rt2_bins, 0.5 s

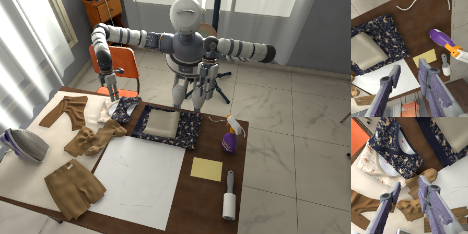R 441 -315 183, 14 0 -99, 61 79 9, 36. L 402 175 274, 39 2 -92, 34 93 16, 36. Camera 1167 271 1064, -59 -19 -78, -27 96 -3

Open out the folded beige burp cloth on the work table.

0 114 122 111 128 139 123 179 120 41 90 133 159 98 179
